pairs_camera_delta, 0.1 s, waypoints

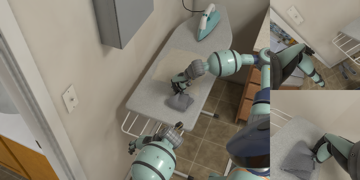R 231 9 1551, 16 70 69, -78 -35 53, 8, tips 15 35 124, 21 58 125, 4 58 125, -13 53 122. L 50 247 1175, 8 67 74, 89 29 -36, 96, tips 15 12 123, 21 -106 124, 4 -106 125, -13 -107 122. Camera 2097, -8 -67 -74

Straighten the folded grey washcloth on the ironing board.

R: position x=+1 y=+0 z=+1 rotation rx=+0.0 ry=+0.3 rz=+0.1 grip=-1 thumb thumb_x=+0 thumb_y=+2 thumb_z=-1 ring ring_x=+0 ring_y=+1 ring_z=+0 | L: position x=+0 y=+0 z=+0
